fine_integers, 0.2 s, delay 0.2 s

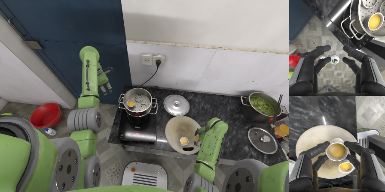R 355 -331 828, 1 0 -100, -98 18 -1, 34, tips 19 -25 146, 18 26 146, -18 25 146, -18 -25 146. L 522 306 1061, -5 -6 -100, -69 -72 8, 31, tips 18 24 147, 18 -24 147, -18 -23 146, -18 24 147. Base. Camera 104 9 1667, 55 7 -83, 12 -99 0
35511,-33120,82794,-20083,24137,-101,3443,1904,-2478,14612,1842,2565,14608,-1842,2525,14596,-1842,-2488,14608,52226,30624,106106,28461,-11477,-343,3111,1799,2353,14668,1842,-2358,14677,-1842,-2337,14643,-1842,2419,14688,0,0,0

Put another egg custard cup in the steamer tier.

36117,-32871,86545,-19979,24229,-115,1886,1797,-872,14112,1842,259,13808,-1842,218,13796,-1842,-266,13806,52228,30622,106107,28458,-11476,-338,3144,1800,2342,14668,1842,-2392,14685,-1842,-2370,14652,-1842,2458,14649,-5,-11,-2
